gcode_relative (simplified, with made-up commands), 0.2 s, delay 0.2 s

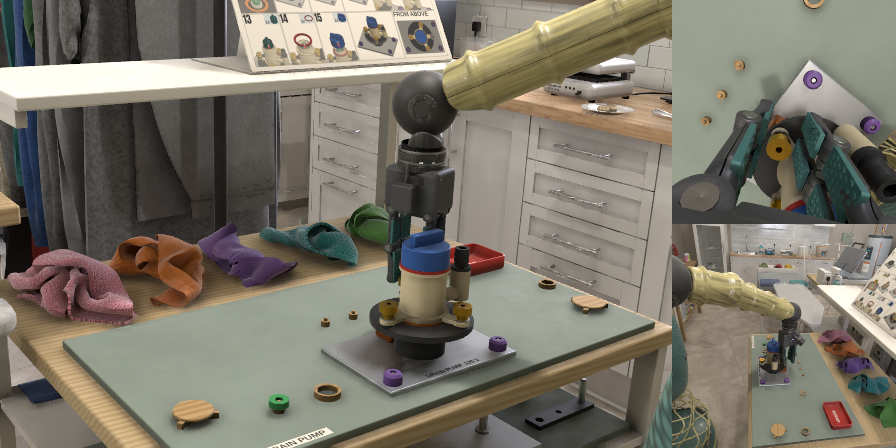R 663 -278 108, 0 1 -100, -99 -16 0, 32. Camera -42 660 533, 64 -71 -30, -73 -68 3

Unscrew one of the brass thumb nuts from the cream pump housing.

G91 G1 X0.7 Y0.1 Z-0.1 A0.0 B0.0 C2.9 S31.6
